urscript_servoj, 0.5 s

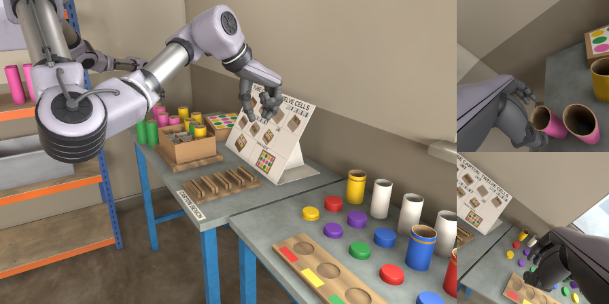R joints -6 49 132 34 -79 32, 438 -380 1133, 1 1 -100, 100 -1 1, 21, tips 15 29 124, 22 65 125, 5 65 125, -11 40 66, -27 37 60. L joints 19 41 49 37 -40 5, 481 695 923, 0 0 -100, -87 -50 0, 65, tips 15 -7 124, 24 -87 126, 5 -87 126, -11 -40 66, -27 -38 59. Torso joints 618. Base. Camera 36 -1027 1374, 41 82 -40, 89 -46 -4
servoj([-0.1057, 0.8562, 2.3100, 0.5941, -1.3824, 0.5535]) # right
rq_move(200) # right
set_thumb([0.015, 0.029, 0.124]) # right
set_index([0.022, 0.065, 0.125]) # right
set_middle([0.005, 0.065, 0.125]) # right
set_ring([-0.011, 0.040, 0.066]) # right
set_little([-0.027, 0.037, 0.060]) # right
servoj([0.3365, 0.7207, 0.8465, 0.6454, -0.7020, 0.0857]) # left
rq_move(82) # left
set_thumb([0.015, -0.007, 0.124]) # left
set_index([0.024, -0.087, 0.126]) # left
set_middle([0.005, -0.087, 0.126]) # left
set_ring([-0.011, -0.040, 0.066]) # left
set_little([-0.027, -0.038, 0.059]) # left
set_torso([0.618])
set_base([0.000, 0.000, 0.0000])

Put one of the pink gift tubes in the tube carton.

set_little([-0.027, 0.038, 0.059]) # right
servoj([0.3788, 0.6947, 0.7562, 0.6475, -0.6556, 0.0296]) # left
rq_move(94) # left
set_thumb([0.015, -0.011, 0.124]) # left
set_index([0.024, -0.086, 0.126]) # left
set_middle([0.005, -0.084, 0.126]) # left
set_ring([-0.012, -0.040, 0.065]) # left
